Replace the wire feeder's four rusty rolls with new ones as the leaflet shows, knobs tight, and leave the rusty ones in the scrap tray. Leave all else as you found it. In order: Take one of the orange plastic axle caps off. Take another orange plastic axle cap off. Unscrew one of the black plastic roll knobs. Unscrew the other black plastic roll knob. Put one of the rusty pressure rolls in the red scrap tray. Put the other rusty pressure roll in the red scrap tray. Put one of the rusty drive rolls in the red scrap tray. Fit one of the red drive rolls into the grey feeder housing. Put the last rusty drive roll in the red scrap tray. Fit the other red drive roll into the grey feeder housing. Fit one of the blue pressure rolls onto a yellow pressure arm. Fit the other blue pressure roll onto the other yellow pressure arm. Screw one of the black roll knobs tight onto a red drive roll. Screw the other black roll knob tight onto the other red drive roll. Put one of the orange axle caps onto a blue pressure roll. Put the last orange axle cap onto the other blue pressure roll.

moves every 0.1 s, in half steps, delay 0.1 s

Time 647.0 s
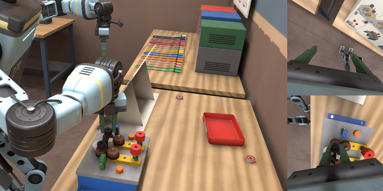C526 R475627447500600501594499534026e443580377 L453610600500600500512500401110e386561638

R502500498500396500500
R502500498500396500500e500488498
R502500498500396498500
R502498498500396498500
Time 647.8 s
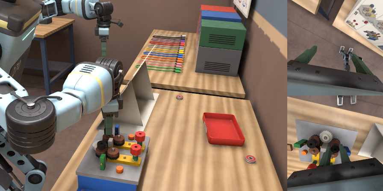C526 R475627447500600501466499594026e443578377 L453610600500600500512500401110e386561638

R500496500500398500500e502488498
R500498500500420500500
R500498500500462500500
R500500500500490500500
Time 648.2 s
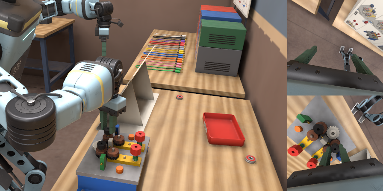C526 R475626447500600501416500555026e443576377 L453610600500600500512500401110e386561638

hold
hold
R500492500
R500484500
R500476500
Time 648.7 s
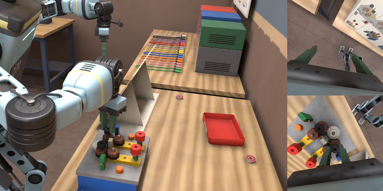C526 R475626447500600501416500554026e443576377 L453610600500600500512500401110e386561638

R498474502500506500500
R495474515500542500500
R489476530500580500500
R480488550500592500500e528498534
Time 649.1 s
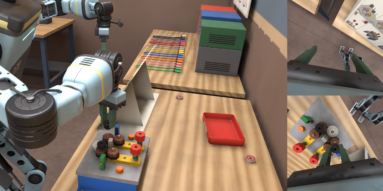C526 R475620448501600501424500564026e444574378 L453610600500600500512500401110e386561638

R475502563500592500500
R481530552500594500500
R489558528500598500500
R496566511502600500500
